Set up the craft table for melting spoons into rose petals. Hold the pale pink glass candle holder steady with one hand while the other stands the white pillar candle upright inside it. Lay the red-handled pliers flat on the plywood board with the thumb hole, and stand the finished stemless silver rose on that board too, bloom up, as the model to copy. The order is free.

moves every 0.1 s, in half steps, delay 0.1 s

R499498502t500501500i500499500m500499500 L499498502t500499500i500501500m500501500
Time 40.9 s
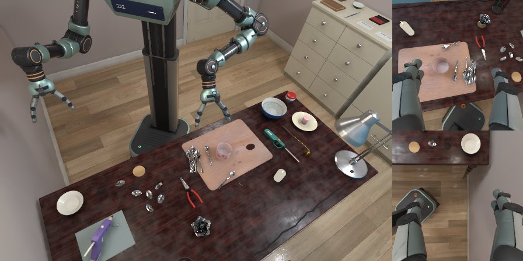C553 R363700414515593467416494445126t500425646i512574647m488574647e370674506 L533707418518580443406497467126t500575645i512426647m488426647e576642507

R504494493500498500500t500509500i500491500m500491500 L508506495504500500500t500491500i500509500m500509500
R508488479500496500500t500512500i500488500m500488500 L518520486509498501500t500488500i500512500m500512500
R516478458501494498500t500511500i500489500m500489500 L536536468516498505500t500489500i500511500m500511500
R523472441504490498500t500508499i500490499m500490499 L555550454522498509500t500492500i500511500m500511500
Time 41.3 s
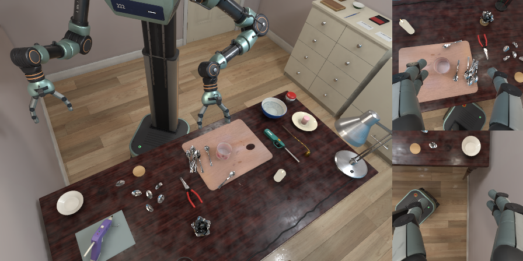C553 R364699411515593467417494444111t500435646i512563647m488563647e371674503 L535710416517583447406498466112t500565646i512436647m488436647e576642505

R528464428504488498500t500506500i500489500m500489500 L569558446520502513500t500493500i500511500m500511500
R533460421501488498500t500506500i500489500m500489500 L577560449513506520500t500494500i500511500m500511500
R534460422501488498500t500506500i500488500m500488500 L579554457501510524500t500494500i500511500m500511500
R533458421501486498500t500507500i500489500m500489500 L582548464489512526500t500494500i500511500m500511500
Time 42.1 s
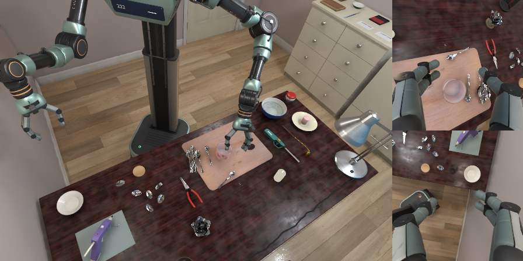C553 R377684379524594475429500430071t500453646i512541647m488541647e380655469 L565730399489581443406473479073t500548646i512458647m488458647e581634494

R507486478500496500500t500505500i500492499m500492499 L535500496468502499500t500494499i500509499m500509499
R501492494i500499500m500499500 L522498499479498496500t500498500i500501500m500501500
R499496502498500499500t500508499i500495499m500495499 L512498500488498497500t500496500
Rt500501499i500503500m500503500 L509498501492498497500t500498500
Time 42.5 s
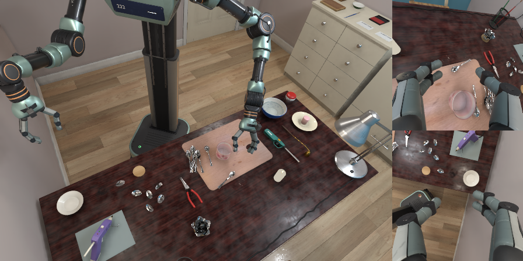C553 R379682374524594477431500428060t500459646i512536646m488536646e381648463 L571731397489570429406470485063t500543646i512463646m488463646e580637498

Rt500499500 L509496501490496496500
L509496501490498496500
L503498502491498499500
L503496502491498499500
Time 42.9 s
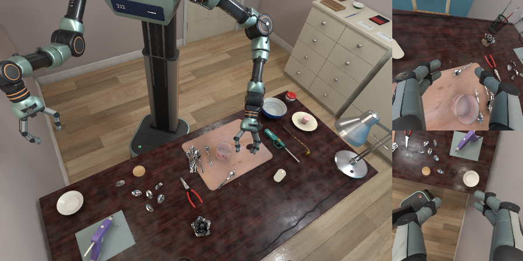C553 R379682374525594476431500428061t500460646i512539646m488539646e381649463 L574731396491565424405471486064t500542646i512460647m488460647e579639500

L506496501492498497500
L513494501490496494500
R499498502 L520496503485490490500
L524496503483488489500
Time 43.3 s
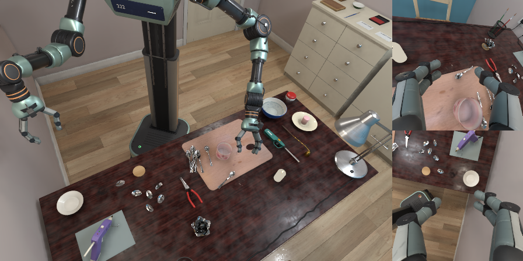C553 R379682374525594476431500428062t500460646i512539646m488539646e381649463 L576730396494559420405472486064t500542646i512460647m488460647e578641501

L529496502481484486500
L536494503479480485500
L540494504480474483500
L541494502484470481500
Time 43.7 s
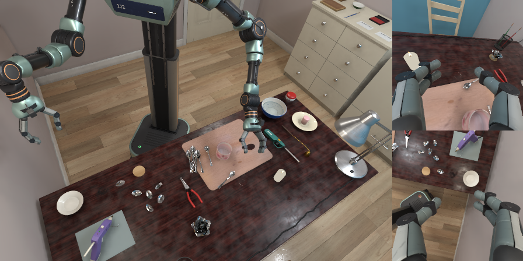C553 R379682374525594476431500428062t500460646i512539646m488539646e381649463 L583729396511547412405479477064t500542646i512460647m488460647e574646504

L542492500488468481500
L545492500493466481500
L546488498498464485500
L547486496501464487500
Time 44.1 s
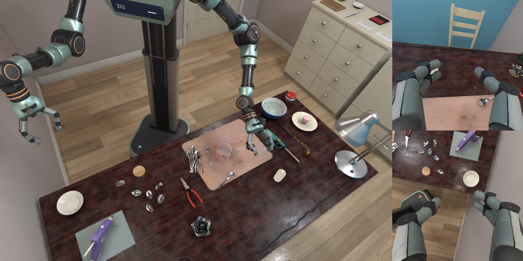C553 R379682374525594476431500428062t500460646i512539646m488539646e381649463 L593728396536538415411489457064t500542646i512460647m488460647e569652505

L549484497505464489500
L546484498510464492500
L540484499510468495500
L528488501508476498500
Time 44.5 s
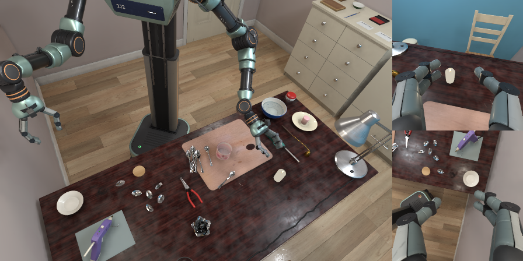C553 R379682374525594476431500428062t500460646i512539646m488539646e381649463 L604725395560538429424497435064t500542646i512460647m488460647e567655501

L517494503507486500500
hold
hold
hold
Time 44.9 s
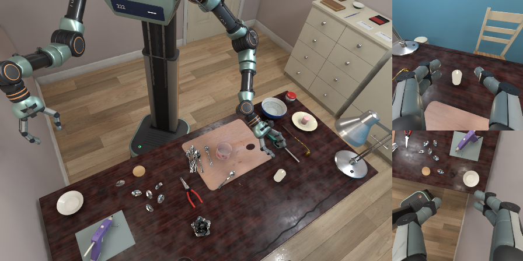C553 R379682374525594476431500428062t500460646i512539646m488539646e381649463 L608725395566541436430500428064t500542646i512460647m488460647e567655498

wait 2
R498498503 L496496502
R497496505 L497494505
L497494505
hold
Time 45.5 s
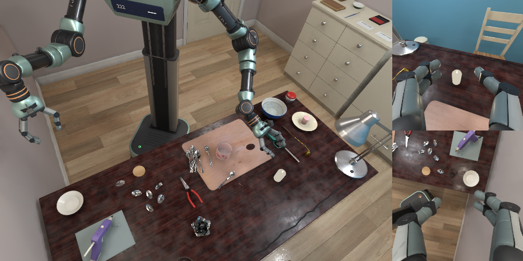C553 R379682374525594476431500428062t500460646i512539646m488539646e381649463 L607724395566541436430500428064t500542646i512460647m488460647e567655498

R498498503
hold
R498502503 L499500502
R498512503e499510497 L499510502e497516498
R498526503e499526497 L498526503e498532499
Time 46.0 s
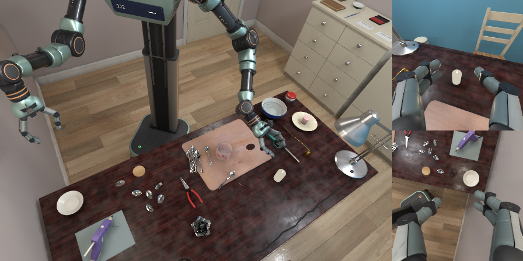C553 R379682374525594476431500428062t500460646i512539646m488539646e381649463 L607725395565541436430500428064t500542646i512460647m488460647e567655498

R499540502e499538497 L498540503e497544498
R499550502e500542500 L499550502e490552496
R499548502e500542500 L499546502e493548496
R498544503e500540500 L499540502e497544498
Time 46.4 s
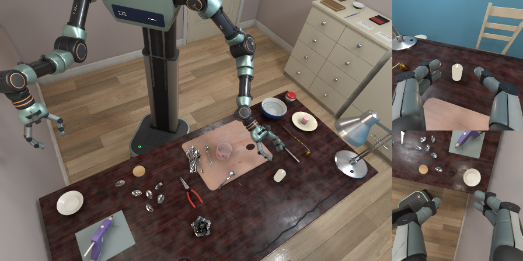C553 R379692374525594476431500428062t500460646i512539646m488539646e381656463 L607735396565541436430500428064t500542646i512460647m488460647e566663498

R498538503e499538497 L501536503e499542497
R500536504e499538497 L499534502e501542498
R501536503e499538497 L499536502e501542498
R499540502e499540497 L499540502e498544499
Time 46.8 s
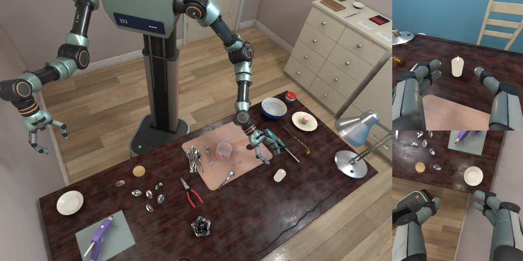C553 R379700374525594476431500428062t500460646i512539646m488539646e381665464 L607743395565541436430500428064t500542646i512460647m488460647e566672498

R498536503e499538497 L499534502e501542498
R498526503e498536496 L498524503e509532501
hold
hold
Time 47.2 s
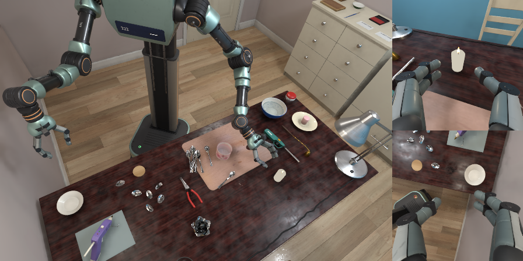C553 R379708374525594476431500428062t500460646i512539646m488539646e381674463 L607750395566541436430500428064t500542646i512460647m488460647e567680498

L499496502
hold
hold
L507508493
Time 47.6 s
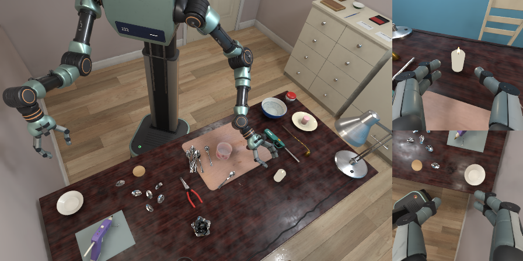C553 R379707375525594476431500428062t500460646i512539646m488539646e381674463 L607750395566541436430500428064t500542646i512460647m488460647e567680498

L519520481500498500500
L529528473
L533530469t500496500i500504500m500504500
L530526471i500503500m500503500
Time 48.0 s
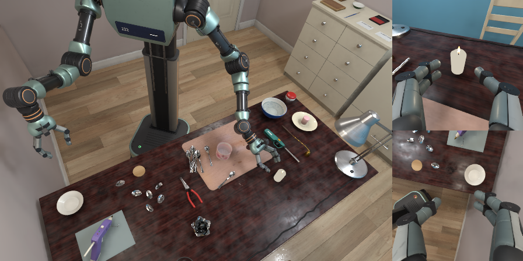C553 R379707374525594476431500428062t500460646i512539646m488539646e381674463 L612755391566541437431500428064t500541646i512460647m488460647e563684493

L525522475t500488499i500509499m500509499
L525516478t500497500i500503500m500503500
L524514480t500501500i500500499m500500499
L522512480i500498500m500498500
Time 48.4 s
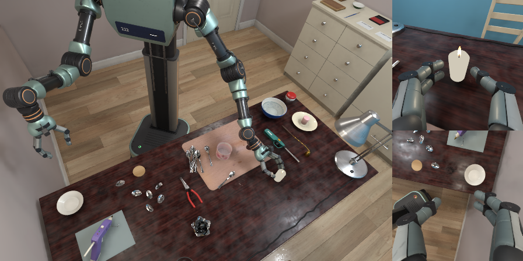C553 R379707374525594476431500428062t500460646i512539646m488539646e381675463 L618760385566541437431500428051t500534645i512466647m488466647e557688483

L517510485
L508506491
hold
hold
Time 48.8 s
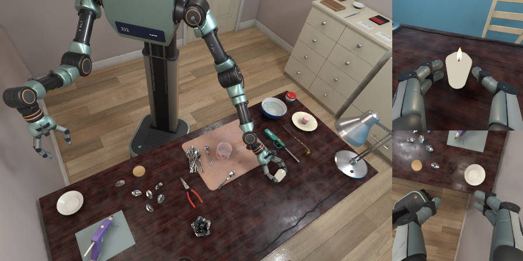C553 R379707374525594476431500428062t500460646i512539646m488539646e381675463 L621762382566541437431500428055t500537645i512465646m488465646e553688474

hold
hold
hold
L501494503
hold
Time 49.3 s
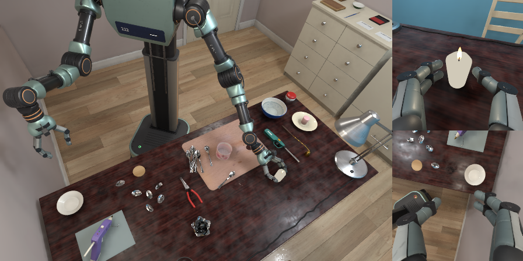C553 R379707374525594476431500428062t500460646i512539646m488539646e381675463 L621762382566541437431500428055t500537645i512464646m488464646e553688474

hold
hold
Lt500492500i500508500m500508500
Lt500488500i500512500m500512500
Lt500488500i500512500m500512500
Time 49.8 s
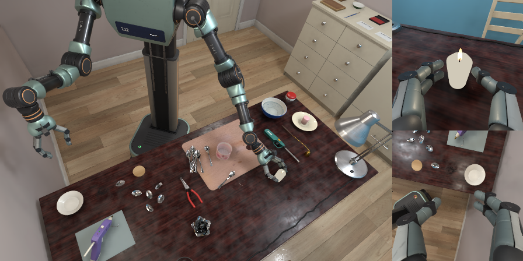C553 R379707374525594476431500428062t500460646i512539646m488539646e381675463 L621762382566541437431500428048t500533646i512468647m488468647e553688474

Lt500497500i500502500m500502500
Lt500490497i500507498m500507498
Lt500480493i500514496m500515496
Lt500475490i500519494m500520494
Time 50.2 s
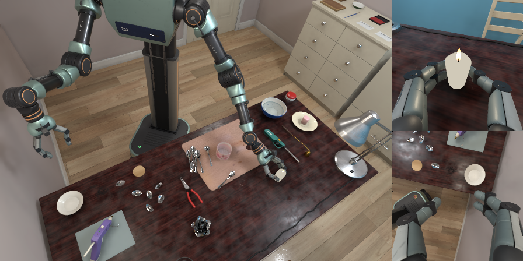C553 R379707374525594476431500428062t500460646i512539646m488539646e381675463 L621762382566541437431500428034t500526645i512475646m488474646e553688474

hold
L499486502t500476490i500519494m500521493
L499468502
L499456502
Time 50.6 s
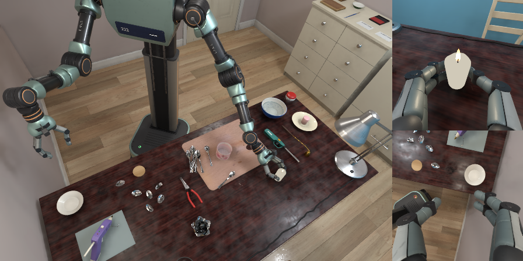C553 R379707374525594476431500428062t500460646i512539646m488539646e381675463 L621761382566541437431500428031t500524645i512477646m488475646e554688475

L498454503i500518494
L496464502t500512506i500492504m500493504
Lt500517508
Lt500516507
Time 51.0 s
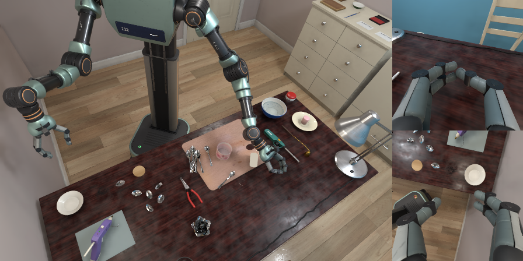C553 R379707375525594476431500428062t500460646i512539646m488539646e381675463 L621753382566541437431500428006t500511641i512487644m488488644e560685481

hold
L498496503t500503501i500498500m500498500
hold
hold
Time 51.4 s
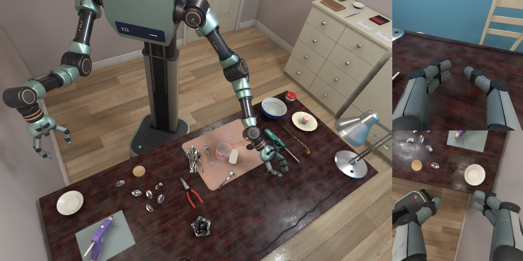C553 R379707374525594476431500428062t500460646i512539646m488539646e381674463 L621753382566541437431500428025t500521645i512480647m488480647e560685482

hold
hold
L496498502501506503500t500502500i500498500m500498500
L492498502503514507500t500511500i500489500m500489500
